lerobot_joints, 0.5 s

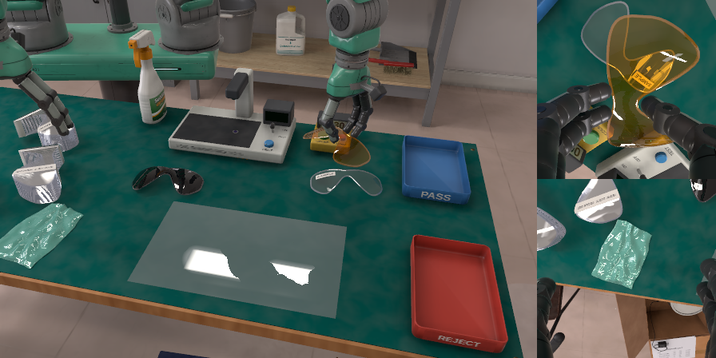R joints -6 14 -10 13 14 28 -72, 671 0 209, 0 0 -100, 1 100 0, 126, tips 0 -75 146, 12 74 147, -12 74 147. L joints 42 14 -6 19 10 21 86, 558 569 119, -1 0 -100, 55 -83 -1, 26, tips 0 22 145, 12 -21 146, -12 -21 146. Camera 1374 393 621, -80 3 -60, 3 100 1
{"right_j1.pos": -5.7, "right_j2.pos": 14.2, "right_j3.pos": -9.7, "right_j4.pos": 13.3, "right_j5.pos": 14.2, "right_j6.pos": 27.5, "right_j7.pos": -72.0, "right_grip.pos": 100, "right_thumb_x.pos": 0.0, "right_thumb_y.pos": -74.9, "right_thumb_z.pos": 145.6, "right_index_x.pos": 11.5, "right_index_y.pos": 73.6, "right_index_z.pos": 146.7, "right_middle_x.pos": -11.5, "right_middle_y.pos": 73.6, "right_middle_z.pos": 146.7, "left_j1.pos": 41.7, "left_j2.pos": 13.8, "left_j3.pos": -6.3, "left_j4.pos": 18.9, "left_j5.pos": 10.2, "left_j6.pos": 20.9, "left_j7.pos": 85.6, "left_grip.pos": 21, "left_thumb_x.pos": 0.0, "left_thumb_y.pos": 21.9, "left_thumb_z.pos": 145.3, "left_index_x.pos": 11.5, "left_index_y.pos": -21.4, "left_index_z.pos": 146.4, "left_middle_x.pos": -11.5, "left_middle_y.pos": -21.1, "left_middle_z.pos": 146.3}

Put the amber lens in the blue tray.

{"right_j1.pos": -5.7, "right_j2.pos": 14.3, "right_j3.pos": -9.7, "right_j4.pos": 13.3, "right_j5.pos": 14.2, "right_j6.pos": 27.6, "right_j7.pos": -71.9, "right_grip.pos": 100, "right_thumb_x.pos": 0.0, "right_thumb_y.pos": -74.9, "right_thumb_z.pos": 145.6, "right_index_x.pos": 11.5, "right_index_y.pos": 73.6, "right_index_z.pos": 146.8, "right_middle_x.pos": -11.5, "right_middle_y.pos": 73.6, "right_middle_z.pos": 146.8, "left_j1.pos": 45.4, "left_j2.pos": 16.8, "left_j3.pos": -2.4, "left_j4.pos": 14.7, "left_j5.pos": 2.7, "left_j6.pos": 23.4, "left_j7.pos": 59.6, "left_grip.pos": 9, "left_thumb_x.pos": 0.0, "left_thumb_y.pos": 17.6, "left_thumb_z.pos": 144.0, "left_index_x.pos": 11.5, "left_index_y.pos": -17.8, "left_index_z.pos": 145.4, "left_middle_x.pos": -11.5, "left_middle_y.pos": -18.2, "left_middle_z.pos": 145.9}
